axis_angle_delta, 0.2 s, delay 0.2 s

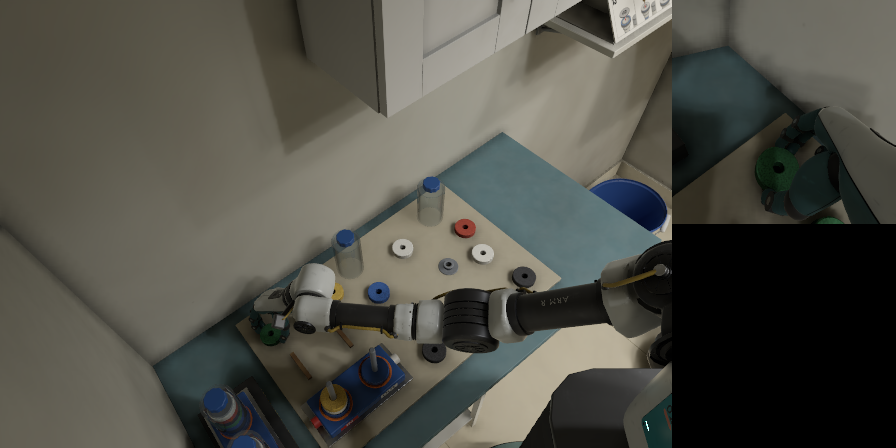R 672 -331 890, 15 27 -95, 89 -46 1, 46, tips 15 15 125, 24 76 126, 6 76 126, -10 40 66, -22 39 60. Base. Camera 372 165 1965, 12 -59 -80, -99 -5 -12

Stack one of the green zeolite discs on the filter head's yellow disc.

position: -0.3 0.0 1.5; rotation: 0.13 0.44 0.89 1.1; gripper: 3.0; thumb: 0.1 1.1 -0.2; index: -0.1 -0.7 -0.2; middle: -0.1 -0.7 -0.2; ring: 0.0 0.0 -0.3; little: 0.1 0.0 -0.3
base: 0.0 0.0 0.0
